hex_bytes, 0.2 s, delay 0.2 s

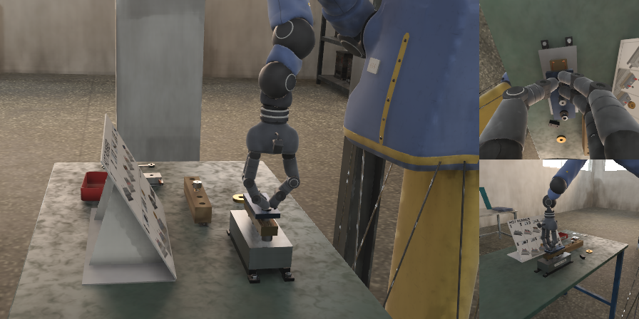R 86 448 1207, 0 100 0, -100 0 -3, 0, tips 0 -13 176, 15 7 176, -15 10 178. Base. Camera 604, 2 29 96, 100 -5 0

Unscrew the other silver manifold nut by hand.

7FD805802800800800EBA80077480D80088580D800884811800800800
